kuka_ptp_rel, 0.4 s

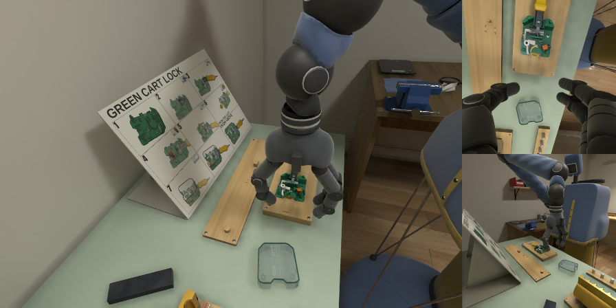R joints 125 1 -104 118 -61 26 27, 495 194 83, -3 0 -100, -100 -3 3, 71, tips 0 -48 173, 15 46 175, -15 46 176. Torso joints 530. Camera 487 543 475, 28 -74 -62, -95 -30 -8

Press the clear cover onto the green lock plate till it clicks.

PTP_REL {A1 0.74, A2 -7.49, A3 -0.53, A4 -8.21, A5 0.97, A6 1.11, A7 -10.83}
GRIP(86.1)
SET_index({index_x 0.0, index_y 5.1, index_z 1.7})
SET_middle({middle_x 0.0, middle_y 5.3, middle_z 1.5})
